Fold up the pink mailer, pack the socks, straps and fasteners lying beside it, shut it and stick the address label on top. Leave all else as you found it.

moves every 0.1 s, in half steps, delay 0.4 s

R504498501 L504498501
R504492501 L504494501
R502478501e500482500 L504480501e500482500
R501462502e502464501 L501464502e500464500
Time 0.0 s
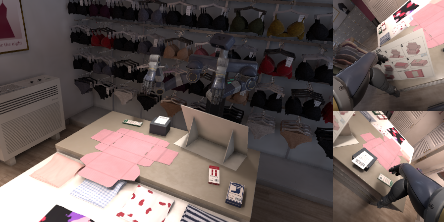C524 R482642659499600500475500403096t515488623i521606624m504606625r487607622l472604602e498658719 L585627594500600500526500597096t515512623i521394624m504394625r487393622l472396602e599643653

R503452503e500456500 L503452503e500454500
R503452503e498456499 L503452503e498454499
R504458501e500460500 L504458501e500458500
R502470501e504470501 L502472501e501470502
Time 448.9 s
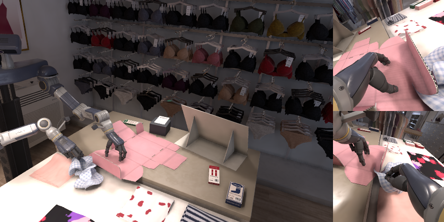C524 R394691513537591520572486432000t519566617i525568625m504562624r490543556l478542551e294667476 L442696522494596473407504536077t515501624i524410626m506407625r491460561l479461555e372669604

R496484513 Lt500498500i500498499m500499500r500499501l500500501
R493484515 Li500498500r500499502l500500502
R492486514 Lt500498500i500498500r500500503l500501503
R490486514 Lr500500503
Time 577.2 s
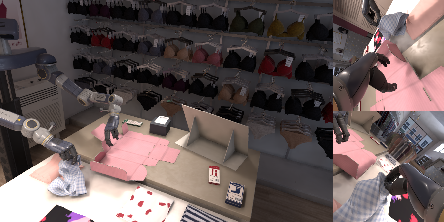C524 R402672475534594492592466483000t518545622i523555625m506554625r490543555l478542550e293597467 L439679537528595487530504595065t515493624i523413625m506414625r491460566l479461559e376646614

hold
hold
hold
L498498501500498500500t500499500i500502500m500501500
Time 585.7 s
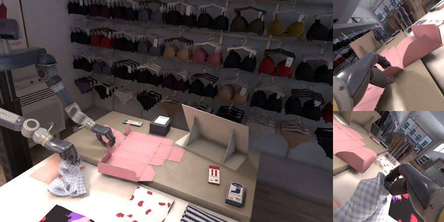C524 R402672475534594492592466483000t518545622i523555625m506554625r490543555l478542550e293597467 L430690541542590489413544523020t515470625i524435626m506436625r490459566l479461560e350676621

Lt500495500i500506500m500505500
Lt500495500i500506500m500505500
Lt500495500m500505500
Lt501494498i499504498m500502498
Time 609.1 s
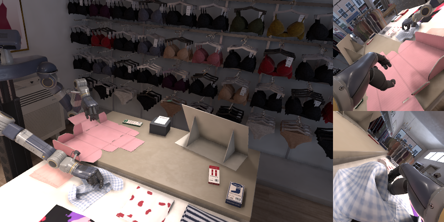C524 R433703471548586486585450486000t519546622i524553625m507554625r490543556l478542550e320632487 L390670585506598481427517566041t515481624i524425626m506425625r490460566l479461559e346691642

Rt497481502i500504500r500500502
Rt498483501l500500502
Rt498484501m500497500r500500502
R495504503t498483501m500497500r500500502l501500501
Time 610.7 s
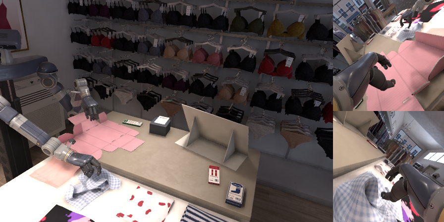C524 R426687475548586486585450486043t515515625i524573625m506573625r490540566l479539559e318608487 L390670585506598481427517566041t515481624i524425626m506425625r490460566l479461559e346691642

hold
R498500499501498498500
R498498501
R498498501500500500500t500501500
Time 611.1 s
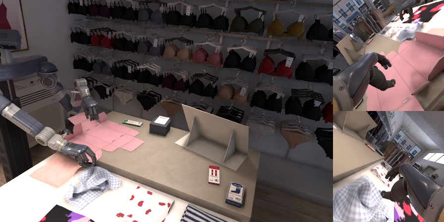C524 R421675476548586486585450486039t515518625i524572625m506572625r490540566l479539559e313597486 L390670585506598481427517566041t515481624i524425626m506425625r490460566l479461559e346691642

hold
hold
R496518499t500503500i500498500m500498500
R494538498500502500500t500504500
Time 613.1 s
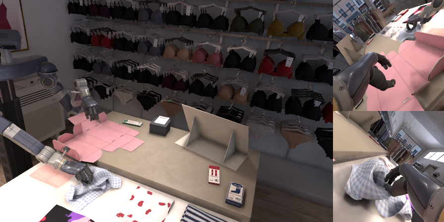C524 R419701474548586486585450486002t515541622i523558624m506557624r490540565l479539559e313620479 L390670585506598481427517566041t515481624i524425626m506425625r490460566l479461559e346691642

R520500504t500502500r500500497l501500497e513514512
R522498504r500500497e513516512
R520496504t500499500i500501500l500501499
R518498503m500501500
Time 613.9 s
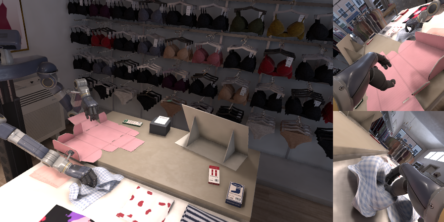C524 R424706474548587486585450486002t515540623i523558625m506556625r490540563l479539557e315629481 L391670585506598481427517566041t515481624i524425626m506425625r490460566l479461559e346691642

R518500503
R516500501r500500501
R511502499l501499501
R502500501m500500501
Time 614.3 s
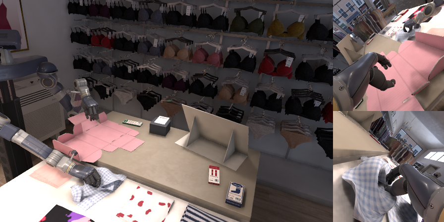C524 R429706474548587486585450486004t515538624i523558625m506557625r490540563l478540557e317631483 L390670585506598481427517566041t515481624i524425626m506425625r490460566l479461559e346691642

R497490503i501501501
R497478503t500498500
R497472503
R496474501t500497500i500499500m500501500r500500502l500500501
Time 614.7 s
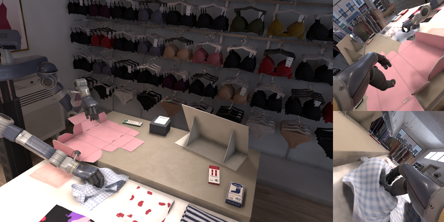C524 R432706474548587486585450486004t515539624i523558625m506557625r490540564l478540558e319635486 L390670585506598481427517566041t515481624i524425626m506425625r490460566l479461559e346691643

R494476500
R496474501
R495464503
R493452504
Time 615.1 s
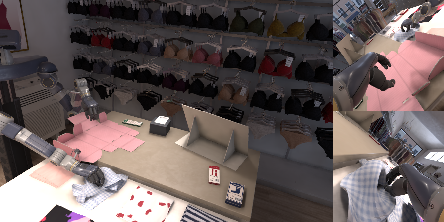C524 R432703475548586486585450486006t515538624i524559626m506557626r490540564l479539558e320630486 L391670585506598481427517566041t515481624i524425626m506425625r490460566l479461559e346691643

R492444500
R490444499
R490444499
R492448500
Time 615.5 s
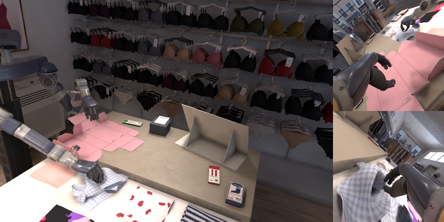C524 R432697475548586486585450486008t515535624i524558625m506558626r490540566l479539559e320623485 L390670585506598481427517566041t515481624i524425626m506425625r490460566l479461559e346691643

R494468500
hold
R498498501
hold
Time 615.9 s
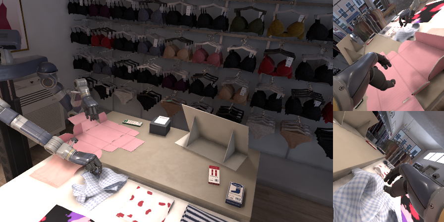C524 R430685475548586486585450486008t515535624i524558625m506558626r490540566l479539559e318611486 L390670585506598481427517566041t515481624i524425626m506425625r490460566l479461559e346691643

hold
R498492501e505494504 L498492501e501492498
R498480501e505482504 L498480501e501480498
R498466501e504472501 L498466501e500466500
R498454501e502462501 L498454499e506456500
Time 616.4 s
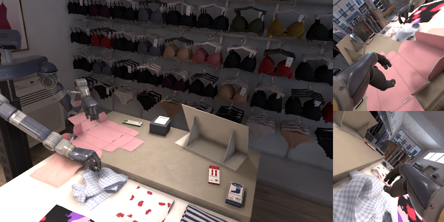C524 R429681475548586486585450486008t515535624i524558625m506558626r490540566l479539559e318607487 L391670585506598481427517566041t515481624i524425626m506425625r490460566l479461559e346691643

R498444501e501454502 L498446499e515450500
R498450501e501458502 L498452501e510454501
R498458501e502464501 L498458501e502460499
R498460501e502466501 L498460501e501460498
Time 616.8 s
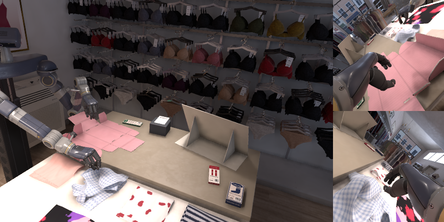C524 R429677475548586486585450486008t515535624i524558625m506558626r490540566l479539559e318603487 L391666585506598481427517566041t515481624i524425626m506425625r490460566l479461559e346687642

R498460499e502466501 L498460499e500460500
R498458499e502466499 L498460501e500460500
R498460501e502466499 L498460501e500460500
R498460501e502468499 L498462501e498460499
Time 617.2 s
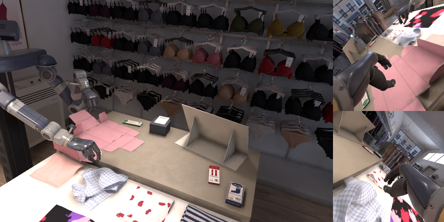C524 R429666475548586486585450486008t515535624i524558625m506558626r490540566l479539559e318592488 L390655585506598481427517566041t515481624i524425626m506425625r490460566l479461559e348677643

R498460501e502468499 L498462499e498460499
R498460501e502466501 L498460499e501460498
R498460501e502466501 L498458501e502460499
R498464501e502470499 L498464501e496464499
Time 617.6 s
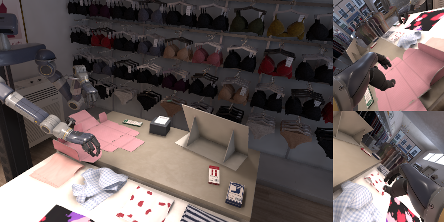C524 R430657475548586486585450486008t515535624i524558625m506558626r490540566l479539559e318584488 L390646585506598481427517566041t515481624i524425626m506425625r490460566l479461559e348668643

R498474501e503478497 L498476501e486472498
Re502492499 Le488486498
hold
L498498499
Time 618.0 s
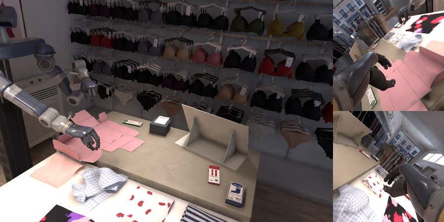C524 R430649475548586486585450486008t515535624i524558625m506558626r490540566l479539559e318575488 L391638585506598481427517566041t515481624i524425626m506425625r490460566l479461559e348659643

hold
hold
B499500500
R496496501 B491500500
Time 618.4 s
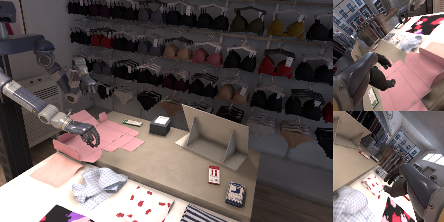C524 R429646475548586486585450486008t515535624i524558625m506558626r490540566l479539559e318572487 L390635585506598481427517566041t515481624i524425626m506425625r490460566l479461559e345656642

B477500500
B462500500
B452500500
B447500501
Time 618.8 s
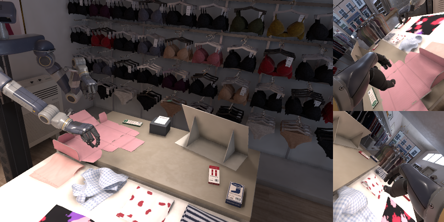C524 R430646475548586486585450486008t515535624i524558625m506558626r490540566l479539559e318572487 L391635585506598481427517566041t515481624i524425626m506425625r490460566l479461559e346656642

B450500501
B459500500
B473500500
B489500500
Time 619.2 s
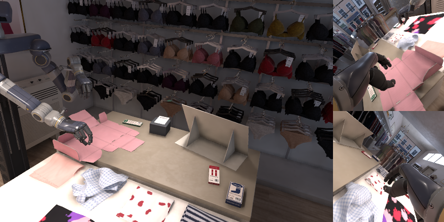C524 R417646481548587486586450486008t515535624i524558625m506558626r490540566l479539559e305570494 L378635592506598482427517566041t515481624i524425626m506425625r490460566l479461559e332656649

hold
hold
hold
hold
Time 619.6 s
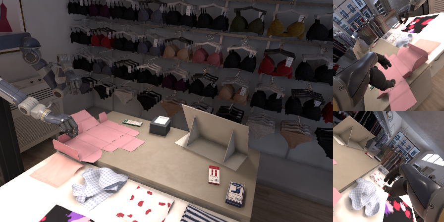C524 R399645491549586486585450486008t515535624i524558625m506558626r490540566l479539559e289572503 L360634601507598481427518566041t515481624i524425626m506425625r490460566l479461559e316656658

hold
hold
hold
hold
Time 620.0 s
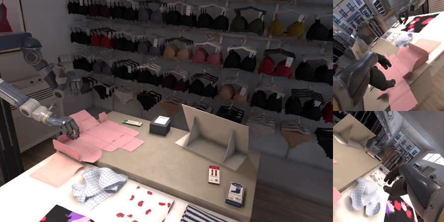C524 R401647490548587486586450486008t515535624i524558625m506558626r490540566l479539559e289572503 L362635600506598482427517566041t515481624i524425626m506425625r490460566l479461559e316656658

hold
hold
R494496505
R495500511504500501500
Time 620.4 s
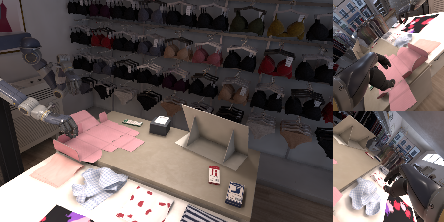C524 R400646490548586486585450486008t515535624i524558625m506558626r490540566l479539559e289572503 L361635601506598481427517566041t515481624i524425626m506425625r490460566l479461559e316656658

R497506522511498503500
R499510531518496503500
R499514539522496504500
R495516551525496508500
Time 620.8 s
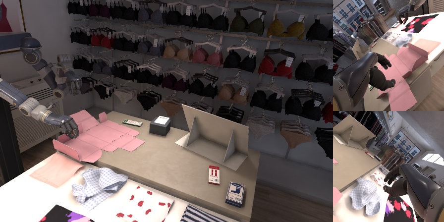C524 R400646490548586486585450486008t515535624i524558625m506558626r490540566l479539559e289571503 L361635600506598481427517566041t515481624i524425626m506425625r490460566l479461559e316656658

R492516560530496511500
R488516567533498514500
R487516571535500515500e501514498
R484514573538500518500
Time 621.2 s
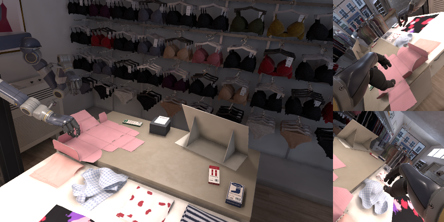C524 R400649497546589498587455482008t515535624i524558625m506558626r490540566l479539559e288574501 L361635600506598481427517566041t515481624i524425626m506425625r490460566l479461559e316656658

R479518575543504524500e495530488
R476514572540506527500e500526494
R475508568537510528500e500526494
R473506563537514530500e498528493
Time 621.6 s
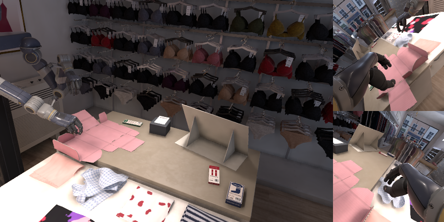C524 R398652512537591519591468475008t515535624i524558625m506558626r490540566l479539559e289575502 L361635600506598481427517566041t515481624i524425626m506425625r490460566l479461559e316656658

R474502553534518531500e496530493
R474500544530524532500e496532493
R475498534526528531500e499528496
R472498529522530532500e497534495
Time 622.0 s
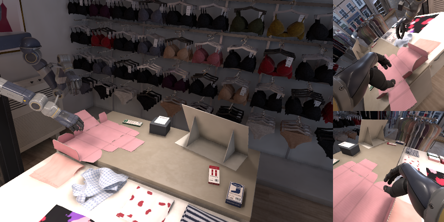C524 R393656528521587545593496465008t515535624i524558625m506558626r490540566l479539559e289580500 L361635600506598481427517566041t515481624i524425626m506425625r490460566l479461559e316656658

R470492524513528531500e496542493
R466486523501514523500e492552493
R462478522489492509500e486558490
R464472516480474498500e487562494
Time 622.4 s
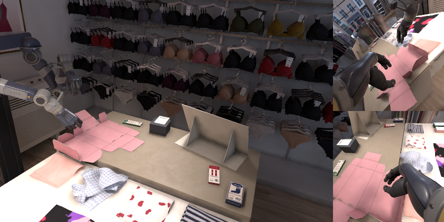C524 R387656539510578562583527452008t515535624i524558625m506558626r490540566l479539559e288585498 L361635600506598481427517566041t515481624i524425626m506425625r490460566l479461559e316656658

R467462505473466492500e485556495
R472456487472470487500e484556497
R478452470473476486500e484556499
R480448454473484486500e484554504
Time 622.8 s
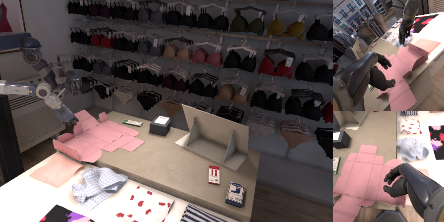C524 R380653544504578562573540445008t515535624i524558625m506558626r490540566l479539559e286595496 L361635600506598481427517566041t515481624i524425626m506425625r490460566l479461559e317656658

R480448444472490487500e482546503
R478452435474496488500e486542506
R475454430476502491500e486540506
R473458429478506491500e488534507
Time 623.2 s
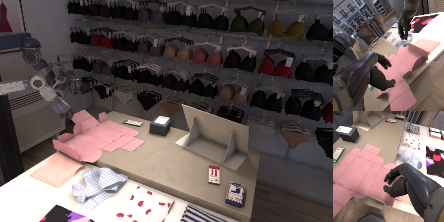C524 R374644541499589545586523455008t515535624i524558625m506558626r490540566l479539559e282608495 L361635600506598481427517566041t515481624i524425626m506425625r490460566l479461559e316656658

R472464433481506494500e488530507
R471470437483504495500e489526507
R469474443484504497500e490524505
R471478451486504498500e493518504
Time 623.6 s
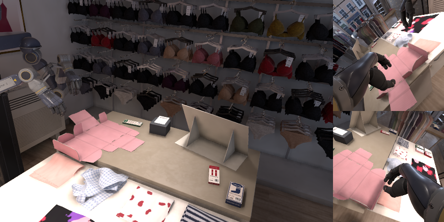C524 R370634526507596527589507455008t515535624i524558625m506558626r490540566l479539559e278617495 L361635600506598481427517566041t515481624i524425626m506425625r490460566l479461559e316656658

R478484464490504499500e494514505
R483490474492502500500e497508503
R488494486e499504504
R494496494498502499500
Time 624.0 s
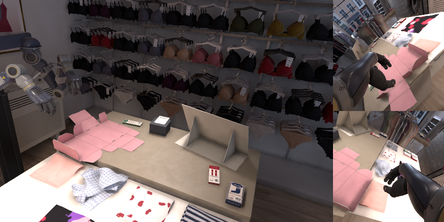C524 R364627511512598514587497451008t515535624i524558625m506558626r490540566l479539559e275624497 L361635600506598481427517566041t515481624i524425626m506425625r490460566l479461559e316656658

hold
hold
R502518515 L512514487499498504500t500502500i500498500m500498500
R506538529 L530530469496496505500t500504500i500496500m500496500
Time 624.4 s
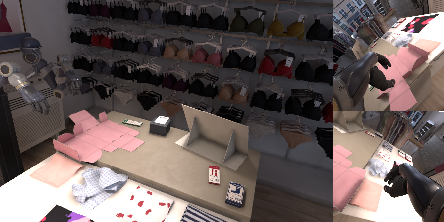C524 R360625504512599508587493450008t515535624i524558625m506558626r490540566l479539559e273626497 L361635600506598481427517566041t515481624i524425626m506425625r490460566l479461559e316656658

R508558542 L545544455493494508500t500505500i500495500m500496500
R508568550 L554552445493494510500m500497500
R508576557 L555560437493494510500t500505500i500495500m500495500
R508578557e492536527 L553564435493492510500i500497500m500497500
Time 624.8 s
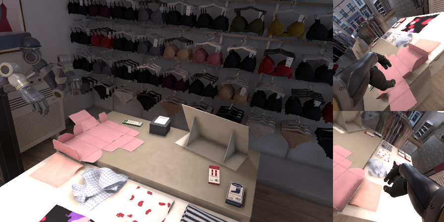C524 R361626505513599508586493450008t515535624i524558625m506558626r490540566l479539559e273627498 L362636599505598481426517565042t515481624i524425626m506425625r490460566l479461559e316656657

R508578555 L555564435492490512500t500506500i500494500m500494500
R511576553 L558562434492490512500t500503500i500497500m500497500
R511574553 L560564433491492510500t500507500i500494500m500493500
R508570550500502500500 L560568433491492510500t500504500i500497500m500497500
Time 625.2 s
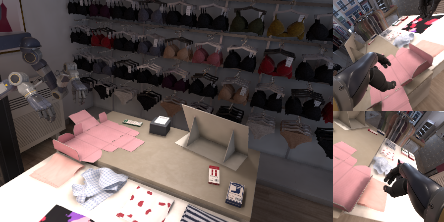C524 R363641515513599508586493450008t515535624i524558625m506558626r490540566l479539559e272636504 L373647587498597477423514562053t515487624i524419626m506419625r490460566l479461559e316656653

R506558542 L557568436491492510500t500507500i500494500m500494500
R505542533 L553568441493492508500t501504500
R501522517 L537568461494494505500t501504500i500496500m500496500e518486481
L518566481495496503500
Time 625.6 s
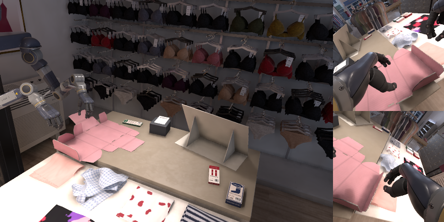C524 R365658527513599508586493450008t515535624i524558625m506558626r490540566l479539559e270643511 L386662573490595471418509556064t515492624i524414626m506414625r490460566l479461559e320655648

L506564494t500501500
L499562496
L500554500
L502544501
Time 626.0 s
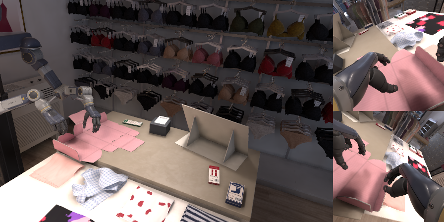C524 R367668534512599507586493449008t515535624i524558625m506558626r490540566l479539559e269646515 L397677561485593467415505552076t515499624i524408626m506408625r490460566l479461559e326651642

L500532500
L499522502
R498498501 L498516501
L496512501
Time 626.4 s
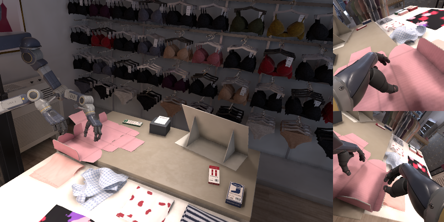C524 R367667534513599507586493449008t515535624i524558625m506558626r490540566l479539559e269646515 L398689559485593465414505552078t515500624i524407626m506407625r490460566l479461559e324652641

L496514501
hold
Lt498498500
hold
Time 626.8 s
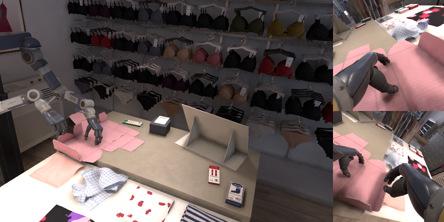C524 R367667534513599507586493449008t515535624i524558625m506558626r490540566l479539559e269646515 L399696559485592465414506551079t516501624i524407626m506407625r490460566l479461559e324652640

L494512500
Lt497497501m500498501
R499500498
Lt496496501
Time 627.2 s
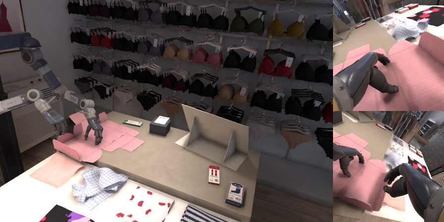C524 R367667534513599507586493449008t515535624i524558625m506558626r490540566l479539559e269646515 L399696559485592465414505551079t516501624i524407626m506408625r490460566l479461559e324652640

Lt496496500
R500500500 Lt498496500m500501500
Lt499492501i500503500m500504500r500499498l500500498
R500500500 Lt499490501i500504500r500500497
L491512502t499492501i500503500r500500497l501500497
R498498501500498500500 L489512503500498500500m499502500r500500497
R493498502500496500500 L486512506t499495500i500499500m499501500r500500497l500500498
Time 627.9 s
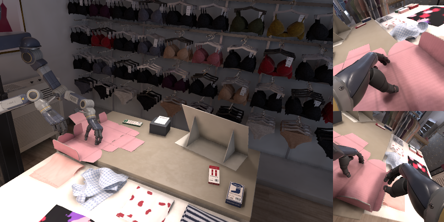C524 R367668534513599507586493449008t515535624i524558625m506558626r490540566l479539559e269646515 L399696559485592465414505551079t516501624i524407626m507407625r490460566l479461559e324652640

R491500503500496500500 L481514507501496498500t499497500i500498500m499500500r500499498l500499498
R488500505500496500500 L479514508501494498500t499500500m500499500
R488498507500496500500 L476514509r500499501l500499500
R488498507500494500500e496498493 L474514511500496500500t499508499i500498500m500498500r500500504l500500503
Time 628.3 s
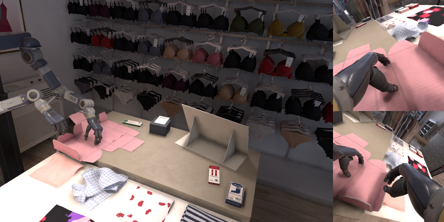C524 R367667534513599508586493450008t515535624i524558625m506558626r490540566l479539559e269646515 L399696560485592465414505551073t516498625i524410626m507409625r490460562l479461556e324653640

R490498505500494500500 L473512513500494500500t498511499r500500504
R491496503500496500500 L473512513500494500500t496512499r500500502
R488498505500496500500 L476512511500496500500t496512499r500500502l500500502
R488500505500496500500 L478512510502496501500t495511498
